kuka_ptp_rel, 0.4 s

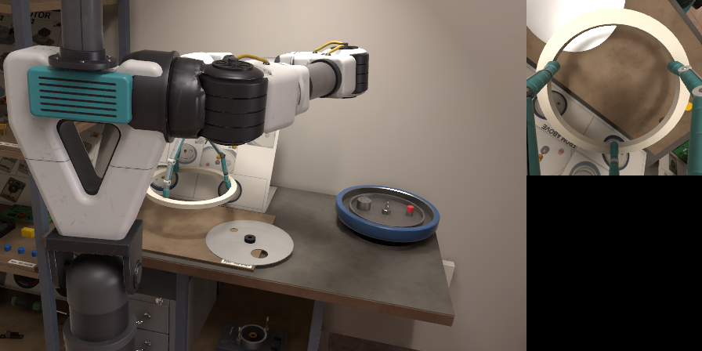R joints 93 38 -99 102 -91 82 152, 478 -84 106, 0 0 -100, -4 100 0, 175, tips 0 -98 198, 84 48 199, -84 49 198. Torso joints 374. Base. Camera -708 -255 633, 92 -1 -38, 2 -100 8

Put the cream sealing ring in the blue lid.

PTP_REL {A1 0.65, A2 12.89, A3 0.47, A4 3.38, A5 -0.21, A6 1.26, A7 -3.93}
SET_thumb({thumb_x 0.0, thumb_y -1.0, thumb_z -0.6})
SET_index({index_x 1.9, index_y 1.1, index_z -1.5})
SET_middle({middle_x -2.1, middle_y 1.6, middle_z -1.4})
